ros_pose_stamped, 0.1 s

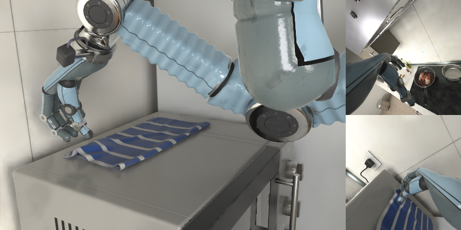R 526 -579 1330, -28 2 -96, 65 -73 -21, 32, tips 16 65 127, 25 113 127, 7 113 127, -11 114 122, -28 117 106. L 514 -19 1519, 0 0 -100, -100 0 0, 108, tips 16 -23 126, 25 -155 127, 7 -155 127, -11 -156 122, -28 -156 103. Camera 485 45 1523, -21 -94 -27, -98 22 -2
right_pose: {position: {x: 0.5255, y: -0.5795, z: 1.3302}, orientation: {x: -0.921, y: -0.364, z: 0.127, w: 0.062}}
right_gripper: {position: 0.0318}
right_thumb: {thumb_x: 0.0160, thumb_y: 0.0648, thumb_z: 0.1266}
right_index: {index_x: 0.0248, index_y: 0.1130, index_z: 0.1274}
right_middle: {middle_x: 0.0067, middle_y: 0.1131, middle_z: 0.1271}
right_ring: {ring_x: -0.0110, ring_y: 0.1140, ring_z: 0.1223}
right_little: {little_x: -0.0275, little_y: 0.1166, little_z: 0.1064}
left_pose: {position: {x: 0.5143, y: -0.0190, z: 1.5193}, orientation: {x: 0.708, y: -0.707, z: 0.000, w: 0.001}}
left_gripper: {position: 0.1080}
left_thumb: {thumb_x: 0.0161, thumb_y: -0.0229, thumb_z: 0.1264}
left_index: {index_x: 0.0249, index_y: -0.1552, index_z: 0.1273}
left_middle: {middle_x: 0.0065, middle_y: -0.1551, middle_z: 0.1273}
left_ring: {ring_x: -0.0114, ring_y: -0.1558, ring_z: 0.1225}
left_little: {little_x: -0.0280, little_y: -0.1557, little_z: 0.1031}

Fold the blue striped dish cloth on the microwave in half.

right_pose: {position: {x: 0.5279, y: -0.5800, z: 1.3215}, orientation: {x: -0.920, y: -0.363, z: 0.133, w: 0.059}}
right_gripper: {position: 0.0319}
right_thumb: {thumb_x: 0.0159, thumb_y: 0.0648, thumb_z: 0.1266}
right_index: {index_x: 0.0248, index_y: 0.1128, index_z: 0.1274}
right_middle: {middle_x: 0.0067, middle_y: 0.1138, middle_z: 0.1270}
right_ring: {ring_x: -0.0109, ring_y: 0.1142, ring_z: 0.1223}
right_little: {little_x: -0.0275, little_y: 0.1170, little_z: 0.1064}
left_pose: {position: {x: 0.5145, y: -0.0186, z: 1.5193}, orientation: {x: 0.708, y: -0.706, z: 0.000, w: 0.001}}
